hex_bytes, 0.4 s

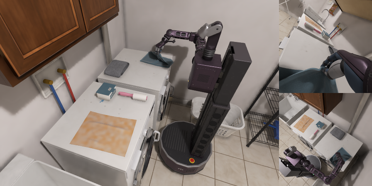R 179 707 1325, -14 98 -11, -80 -17 -58, 0, tips 10 40 101, 19 48 106, 2 51 106, -11 42 103, -23 43 92. Camera 1672, 0 67 74, 100 0 0

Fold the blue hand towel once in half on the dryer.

80189D8018068047BAFFF800800800800800800800800800800800800800800800
